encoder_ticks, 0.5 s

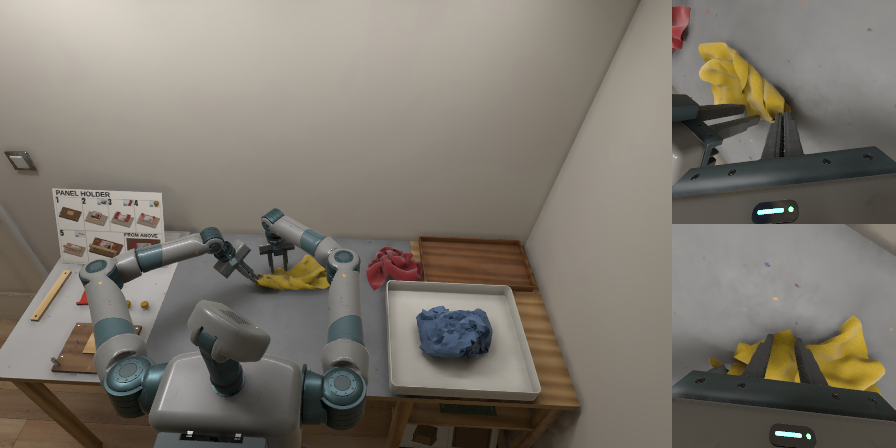R joints 83 3 -90 56 -96 85 -143, 726 25 24, 0 1 -100, 29 -96 -1, 40. L joints 80 40 -87 101 -93 63 -70, 646 105 60, 14 -41 -90, -74 56 -36, 3. Torso joints 655. Base. Camera -354 -232 1349, 71 2 -70, 5 -100 2
2987,2080,1028,2687,955,3019,417,40,2960,2500,1057,3198,985,2765,1257,3,655,0,0,2048

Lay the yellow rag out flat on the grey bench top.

2991,2076,1024,2692,960,3016,243,40,2960,2500,1057,3198,985,2765,1257,5,655,0,0,2048
